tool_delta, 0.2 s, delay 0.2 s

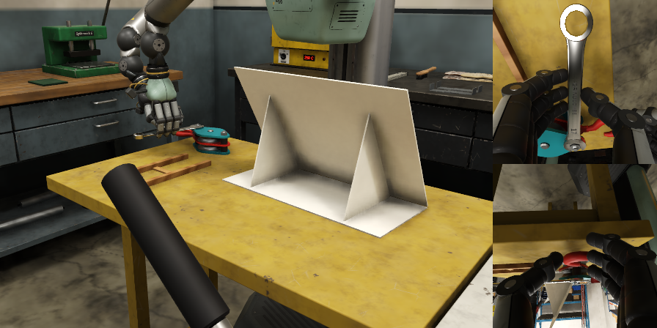R -235 363 1438, 55 73 -40, 59 0 81, 28, tips 0 -23 144, 23 22 146, 0 22 146, -23 22 146. L -229 338 1299, 5 100 1, -54 2 84, 13, tips 0 16 145, 23 -16 147, 0 -15 146, -23 -14 147. Base. Camera 1263, 0 32 95, 100 0 0

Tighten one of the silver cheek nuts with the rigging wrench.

R500500500500500500501t500500500i500499500m500500500r500500500 L500507499501501506487t500490496i500508497m500504498r500507497
